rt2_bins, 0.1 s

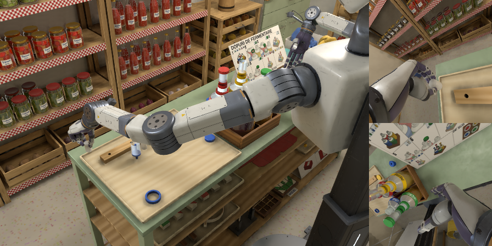R 576 -223 269, -58 75 -33, 37 -13 -92, 96, tips 15 -12 123, 21 106 124, 4 106 125, -13 107 122, -28 104 102. L 516 740 108, 0 1 -100, -76 -65 0, 17, tips 15 -27 124, 24 -60 126, 7 -58 125, -10 -41 57, -21 -41 52. Base. Camera -549 753 963, 74 -30 -61, -37 -93 0

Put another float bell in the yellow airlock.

0 128 128 128 128 128 128 0 128 128 128 128 128 128 128 128 128 128 128 128 128 128 128 128 125 142 129 128 126 250 128 128 128 128 128 128 128 128 128 128 128 128 128 127 127 128 128 128
